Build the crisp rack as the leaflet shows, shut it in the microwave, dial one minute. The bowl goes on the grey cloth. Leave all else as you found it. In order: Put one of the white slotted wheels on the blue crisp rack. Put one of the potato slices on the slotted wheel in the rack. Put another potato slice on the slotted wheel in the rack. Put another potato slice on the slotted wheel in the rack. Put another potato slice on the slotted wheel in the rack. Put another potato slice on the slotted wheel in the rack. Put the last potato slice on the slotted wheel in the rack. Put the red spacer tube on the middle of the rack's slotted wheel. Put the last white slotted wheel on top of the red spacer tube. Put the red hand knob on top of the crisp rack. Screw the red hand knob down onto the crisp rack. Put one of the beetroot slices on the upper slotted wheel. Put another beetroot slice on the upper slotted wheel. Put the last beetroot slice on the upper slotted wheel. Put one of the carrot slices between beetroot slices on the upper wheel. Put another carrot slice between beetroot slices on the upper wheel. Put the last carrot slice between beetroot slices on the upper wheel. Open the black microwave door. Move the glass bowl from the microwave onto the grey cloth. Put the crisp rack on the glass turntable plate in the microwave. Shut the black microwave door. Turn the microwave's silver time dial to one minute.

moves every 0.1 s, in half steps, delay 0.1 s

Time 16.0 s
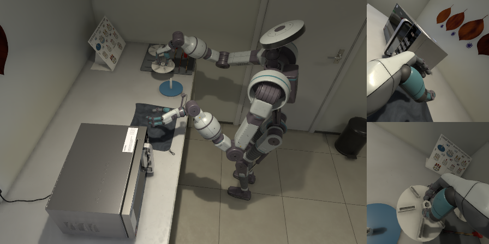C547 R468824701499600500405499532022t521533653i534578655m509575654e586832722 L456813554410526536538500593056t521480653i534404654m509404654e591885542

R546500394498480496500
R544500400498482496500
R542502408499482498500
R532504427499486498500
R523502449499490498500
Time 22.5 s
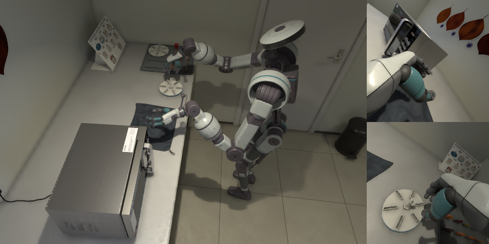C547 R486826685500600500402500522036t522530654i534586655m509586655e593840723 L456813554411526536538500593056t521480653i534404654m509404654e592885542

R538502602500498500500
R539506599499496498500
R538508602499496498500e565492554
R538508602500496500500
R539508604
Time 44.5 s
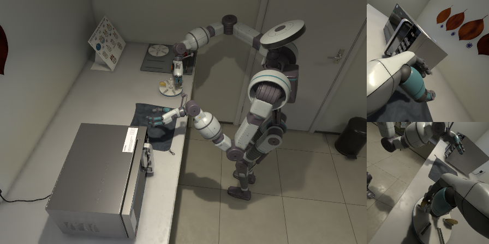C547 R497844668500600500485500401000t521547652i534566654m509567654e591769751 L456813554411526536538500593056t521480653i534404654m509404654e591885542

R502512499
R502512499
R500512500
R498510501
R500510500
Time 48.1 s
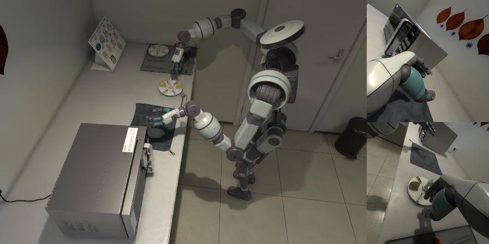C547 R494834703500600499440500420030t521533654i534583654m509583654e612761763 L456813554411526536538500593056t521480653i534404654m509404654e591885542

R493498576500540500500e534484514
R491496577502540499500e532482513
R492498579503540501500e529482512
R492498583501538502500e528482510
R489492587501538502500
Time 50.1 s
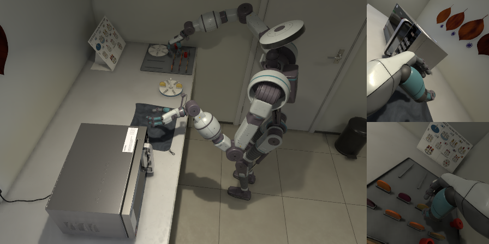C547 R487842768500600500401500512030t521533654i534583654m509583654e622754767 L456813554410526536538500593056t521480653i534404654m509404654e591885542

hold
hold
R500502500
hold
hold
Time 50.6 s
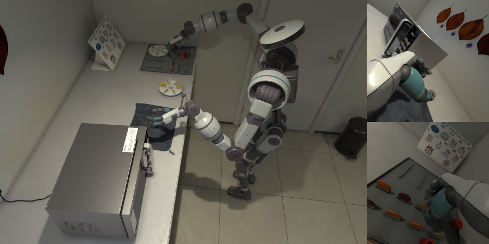C547 R487843768500600500401500512030t521533654i534583654m509583654e622754767 L456813554410526536538500593056t521480653i534404654m509404654e591885542

hold
R500516500t500504500i500498500m500498500
R500532500t500507500i500495500m500495500
R500540500
R498530501t500506500i500495500m500495500
R500518500t500505500i500495500m500495500
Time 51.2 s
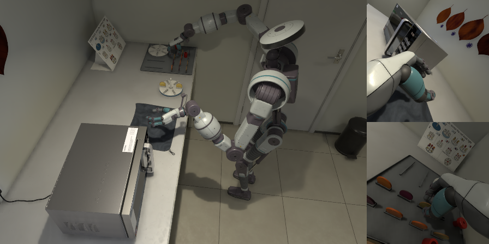C547 R487849768500600500401500512019t521539654i534578655m509579654e621757767 L456813554411526536538500593056t521480653i534404654m509404654e591885542

R499508498t500505500i500495500m500495500
R499500498t500505500i499495500m500495500
Rt500506500i499495500m500495500
Rt500506500i500495500m500495500
Rt500506500i500495500m500495500
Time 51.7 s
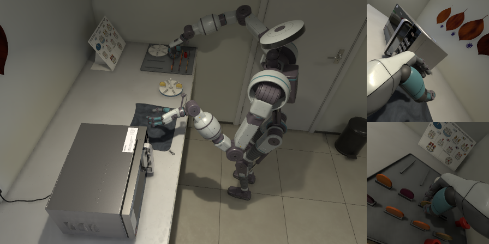C547 R487851768500600500401500512004t522547654i533571655m509571655e620758767 L456813554410526536538500593056t521480653i534404654m509404654e591885542

Rt500501499m500495500
Rt500505498i499498499m500499499
Rt501510496i499497498m500497497
Rt501515495i499496498m499497497
Ri499495498m499495498
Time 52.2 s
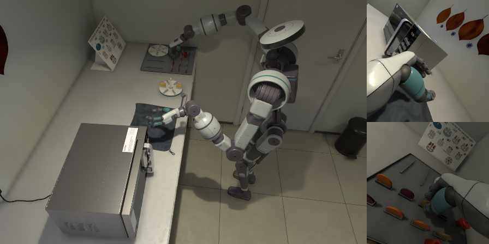C547 R487851768500600500401500512000t522548653i533569654m509569654e620758767 L456813554411526536538500593056t521480653i534404654m509404654e591885542

Rt501512496
Rm500495498
hold
hold
R500480500e502486499
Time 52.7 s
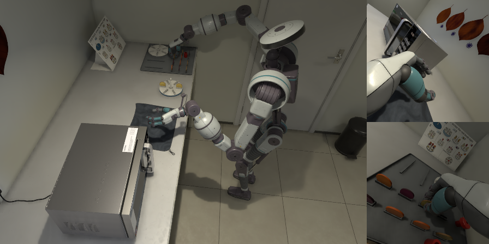C547 R487851768500600500401500512000t521549653i533569654m509569654e620758767 L456813554410526536538500593056t521480653i534404654m509404654e591885542

R500458500e506476499
R500428491e513466500
R501416477e515462499
R501424445500494500500e510462497
R500446414499488498500e502468495
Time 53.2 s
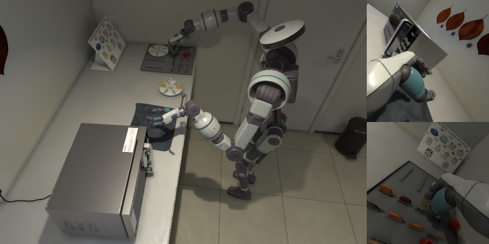C547 R487834763499600500401499511000t521549653i533569654m509569654e623749766 L456813554410526536538500593056t521480653i534404654m509404654e591885542

R500474394499484498500e494474492
R499480390500484500500
R499482390500486500500
R500486389499486498500e477482487
R500486389499484498500e474480484
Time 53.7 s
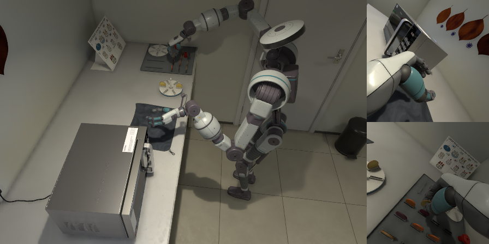C547 R487829735500600500400500498000t521549653i533569654m509569654e620744764 L456813554410526536538500593056t521480653i534404654m509404654e591885542

R499482390499484498500e473480483
R499484390500484500500e469480480
R500488389498484501500e469482480
R502488388497484499500e466486479
R500484389499484498500e466484477
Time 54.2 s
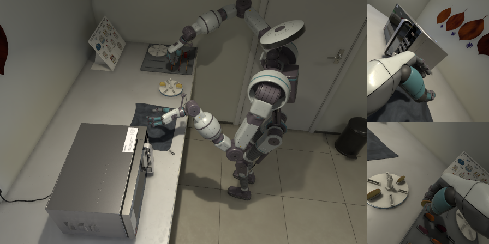C547 R487825707500600500401500484000t521549653i533569654m509569654e612738759 L456813554410526536538500593056t521480653i534404654m509404654e591885542

R500486389500484500500e461482473
R500490389500486500500e456482469
R500490389498488501500e455482465
R501494386497488499500e454482463
R502498388497486499500e450486461
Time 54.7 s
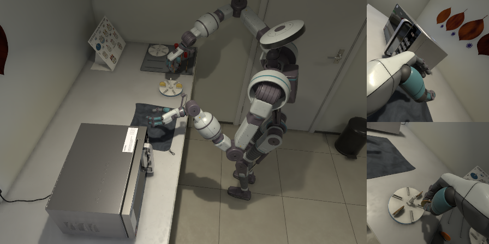C547 R487822678500600500404500472000t521549653i533569654m509569654e601733750 L456813554410526536538500593056t521480653i534404654m509404654e591885542

R501504391500486500500
R500526405500488500500
R498552424500490500500
R500578457e460536480
R501586484e473542492
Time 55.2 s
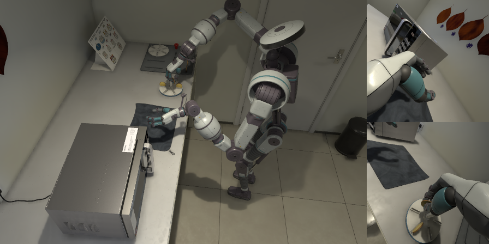C547 R487829656501600501407501463000t521549653i533569654m509569654e590735743 L456813554410526536538500593056t521480653i534404654m509404654e591885542

R501572502e484538499
R502552504e489532501
R501524502e496516502
hold
hold
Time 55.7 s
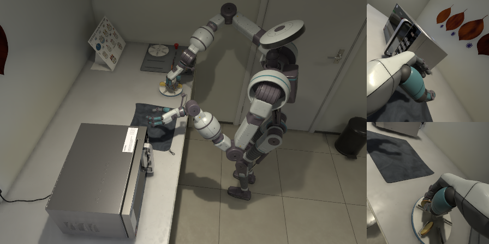C547 R487842656500600500407500463000t521549653i533569654m509569654e585742741 L456813554410526536538500593056t521480653i534404654m509404654e591885542

hold
hold
R500504500
R500510500
R502514499
R500512500
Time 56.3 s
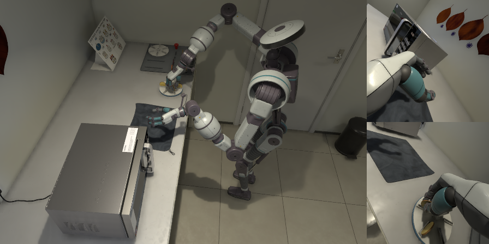C547 R487844656500600500407500463000t521549653i533569654m509569654e585744742 L456813554411526536538500593056t521480653i534404654m509404654e591885542

R500512500
R500512500
R502512499
R502512499
R500512500
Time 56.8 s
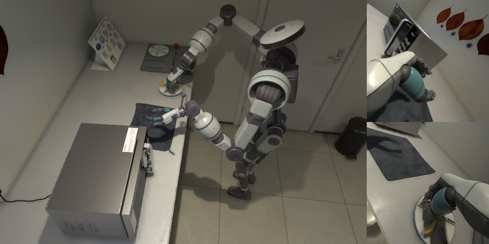C547 R487847656500600500407500463000t521549653i533569654m509569654e584746742 L456813554411526536538500593056t521480653i534404654m509404654e591885542

R500510500
hold
R500500500
hold
hold
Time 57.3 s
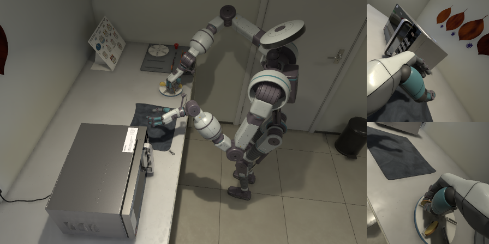C547 R488848655500600500407500463000t521549653i533569654m509569654e584747742 L456813554410526536538500593056t521480653i534404654m509404654e591885542

hold
hold
hold
Rt501507498i499496499m500497498
Rt500501500i500499500m500499500
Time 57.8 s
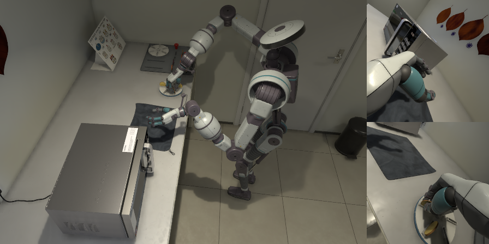C547 R487848655500600500407500463000t522549653i533569655m509569654e584747742 L456813554410526536538500593056t521480653i534404654m509404654e591885542

Rt500499500i500501500m500501500
hold
Rt500499500i500501500m500501500
Ri500501500m500501500
Rt500496500i500505500m500505500
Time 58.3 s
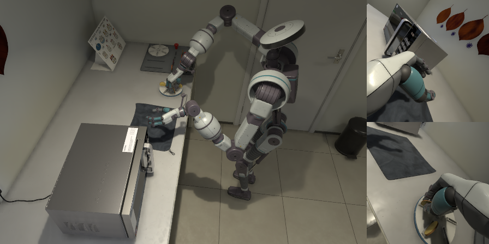C547 R487848656500600500407500463003t521547653i534570655m509571654e584747742 L456813554410526536538500593056t521480653i534404654m509404654e591885542

Rt500490500i500508500m500508500
Rt500488500i500510500m500510500
Rt500489500i500509500m500509500
hold
hold
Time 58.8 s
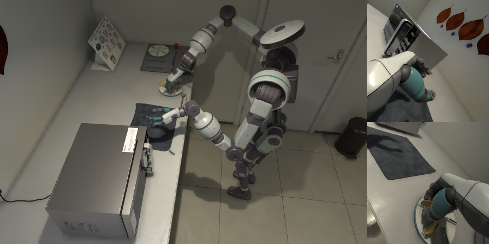C547 R487848655500600500407500463027t521535653i534582655m509582654e584747742 L456813554410526536538500593056t521480653i534404654m509404654e591885542

hold
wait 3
R500494500
R500476500
R500450500
R500422500e519452501
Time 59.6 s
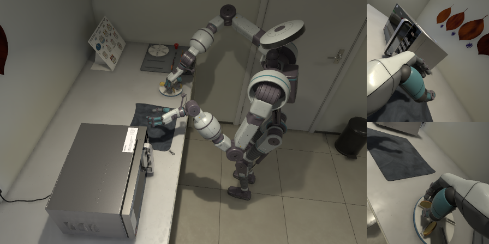C547 R487843655500600500407500463030t521533653i534583655m509584654e585744742 L456813554411526536538500593056t521480653i534404654m509404654e591885542

R505410509e528446506
R511418535500504500500e542452519
R520442564500510500500e557468535
R527472590499514498500e565488547
R529488602500516500500e572498550
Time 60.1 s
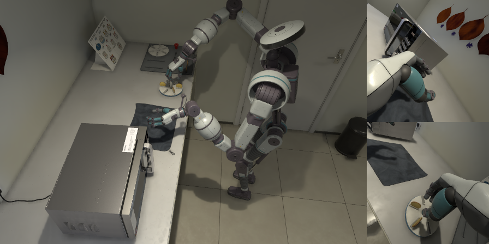C547 R491826667499600500405499468030t521533653i534583655m509584654e597734748 L456813554410526537538500593056t521480653i534404654m509404654e591885542

R532504608499516498500e571508549
R531502606500516500500e572508546
R530504604502516499500e572508543
R533512605502518499500e568514539
R531504606500518500500e571512535
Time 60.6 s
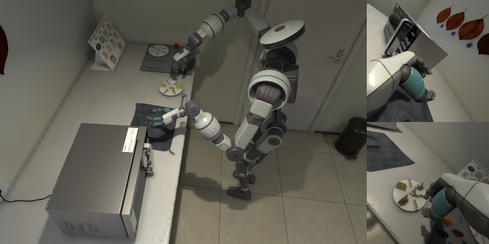C547 R499827694499600500402499483030t521533653i534583655m509584654e616737760 L456813554411526537538500593056t521480653i534404654m509404654e591885542

R532510608499520498500e570516533
R531508606500520500500e570528533
R532506603502518499500e571544535
R533510605502516499500e568540530
R531510606502518499500
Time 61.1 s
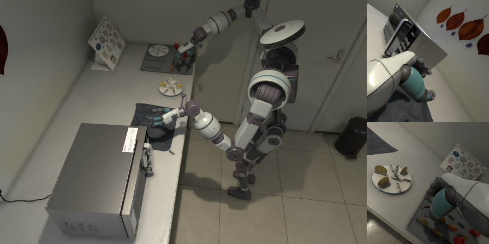C547 R508829722500600500400500499030t521533653i534583655m509584654e635745769 L456813554411526536538500593056t521480653i534404654m509404654e591885541

R528510605500518500500
R528526596500516500500
R523548578502514499500e532524510
R515558553502510499500e514520506
R507554526e502520504
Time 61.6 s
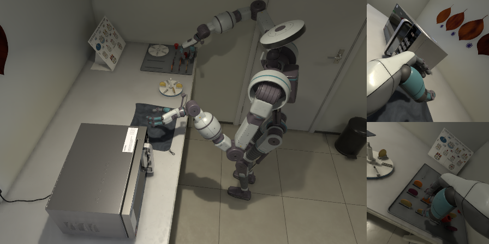C547 R514838744500600500401500512030t521533653i534583655m509584654e646751773 L456813554410526536538500593056t521480653i534404654m509404654e591885542

R502540508e500526504
R500516500
hold
hold
hold
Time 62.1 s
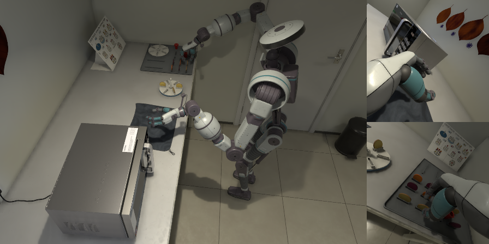C547 R514842745500600500401500513030t521533653i534583655m509584654e646755773 L456813554410526536538500593056t521480653i534404654m509404654e591885542

hold
R498516501t500502500i500499500m500499500
R501532502t500506500i500495500m500496500
R501540502t500506500m500495500
R498532501t500505500i500495500m500495500
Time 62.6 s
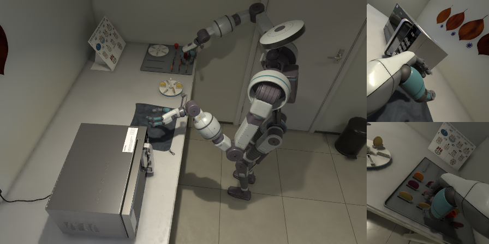C547 R514848745500600500401500513022t521537653i534580655m509580654e645757773 L456813554411526536538500593056t521480653i534404654m509404654e591885542

R500518500t500505500i500495500m500495500
R500508500t500505500i500495500m500495500
Rt500505500i500495500m500495500
Rt500505500i500494500m500495500
Rt500505500i500494500m500495500
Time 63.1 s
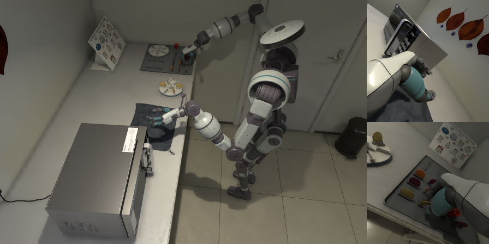C547 R514850745500600500401500513008t522544654i534572655m509573654e644758773 L456813554410526536538500593056t521480653i534404654m509404654e591885542

Rt500505500i500494500m500495500
Rt500505500i500494500m500495500
Rt500500499i500499500m500498500
Rt500505498i499497499m499498499
Rt501510497i499496498m499497498
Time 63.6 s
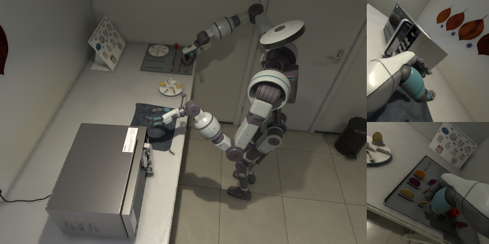C547 R514850745500600500401500513001t522546654i534568655m509569655e644758773 L456813554410526536538500593056t521480653i534404654m509404654e591885542

Rt501514495i499494497m499496497
Rt501513496
Ri498493498m500495498
Ri498493498m500494498
hold
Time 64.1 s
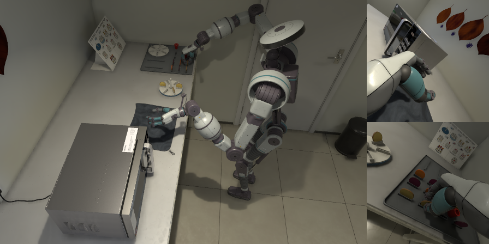C547 R514850745500600500401500513000t521548653i534567655m509569654e644758773 L456813554410526536538500593056t521480653i534404654m509404654e591885542

R500498500
hold
hold
hold
R500482500
R499460498e506484499
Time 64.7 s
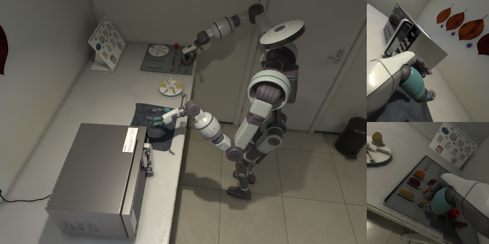C547 R514850745500600500401500513000t521548653i534567655m509568654e645758774 L456813554410526536538500593056t521480653i534404654m509404654e591885542

R497432495e508474498
R492422484500498500500e500470496
R474434459500490500500e477470492
R456454433500482500500e450472486
R446482415499478498500e429478481
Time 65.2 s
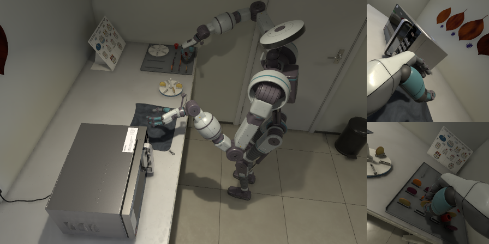C547 R511834740499600500400499508000t521548653i534567655m509568654e641750772 L456813554410526536538500593056t521480653i534404654m509404654e591885542

R442492411499478498500e423482477
R442496411500478500500e422488476
R444496410500478500500e422492473
R445498409500478500500e421494469
R441494409499478503500e421494467
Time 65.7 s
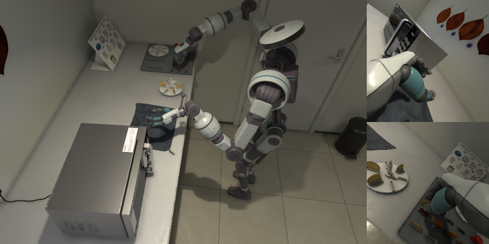C547 R496832717501600500401501488000t521548653i534567655m509568654e621747765 L456813554410526536538500593056t521480653i534404654m509404654e591885542

R442502411498478501500e420500463
R441502414498478501500e423502461
R441498414501478502500
R446508415500480500500
R456530430500484500500
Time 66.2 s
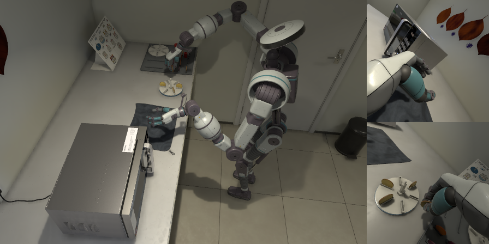C547 R482831696500600500404500471000t521548653i534567655m509568654e604747757 L456813554410526536538500593056t521480653i534404654m509404654e591885542

R469548451499488503500e455526474
R485554476e472522485
R496540493
R501518502
R501506502
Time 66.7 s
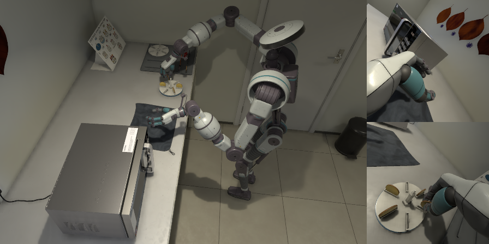C547 R475842685500600500407500462000t521548653i534567655m509568654e593753751 L456813554411526536538500593056t521480653i534404654m509404654e591885542

R500500500
hold
hold
hold
R501504502
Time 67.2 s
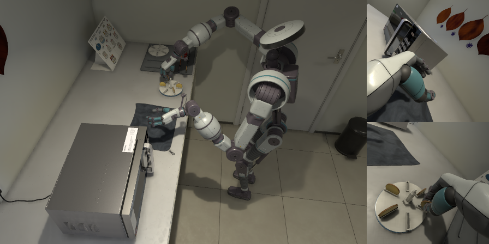C547 R475842685500600500407500462000t521548653i534567655m509568654e593753751 L456813554410526536538500593056t521480653i534404654m509404654e591885542

R500508500
R500512500500498500500
R500512500
R500512500
R500510500
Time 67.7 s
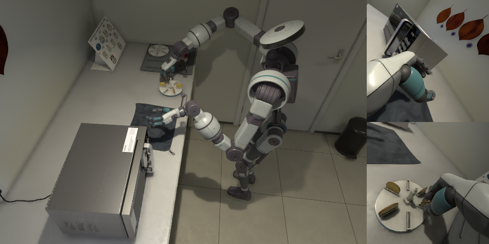C547 R475845685500600500408500462000t521548653i534567655m509568654e593755751 L456813554411526536538500593056t521480653i534404654m509404654e591885542

R500512500
R500512500
R500512500
hold
hold
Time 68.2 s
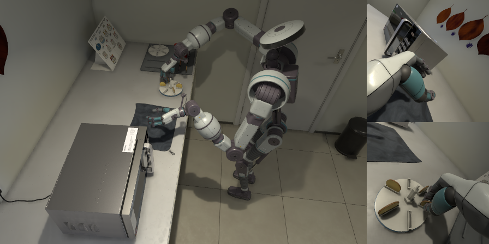C547 R475848685500600500408500462000t521548653i534567655m509568654e592756751 L456813554411526536538500593056t521480653i534404654m509404654e591885542

hold
Rt501506499i499496499m500497499
Rt501500500i500499500m500499500
Rt500499500i500501500m500501500
hold
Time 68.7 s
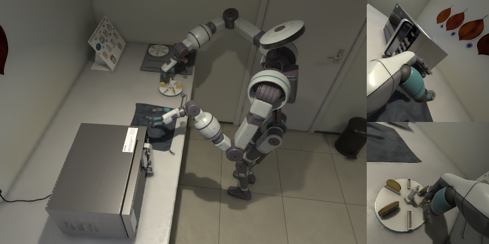C547 R475847685500600500408500462001t522546654i534568655m510569655e592756751 L456813554410526536538500593056t521480653i534404654m509404654e591885542

Rt500500499i500501500m500502500
Rt500499500i500502500
Rt500495500i500506500m500505500
Rt500492500i500509499m500508500
Rt500490500i500511500m500510500
